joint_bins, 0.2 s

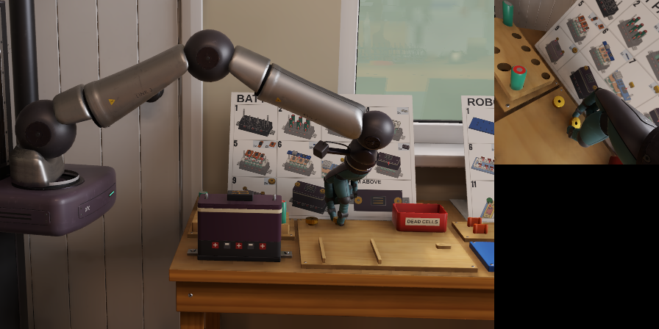R joints -11 65 1 48 34 83 -120, 615 215 18, 0 0 -100, -53 85 0, 10, tips 16 28 124, 16 60 125, 6 45 63, -10 43 56, -22 42 51. Torso joints 572. Base. Camera 734 -1326 475, -20 96 -22, 98 20 1

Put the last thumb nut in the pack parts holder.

128 128 128 128 128 128 128 0 128 128 127 128 128 128 128 128 128 128 128 128 128 128 128 128 128 128 128
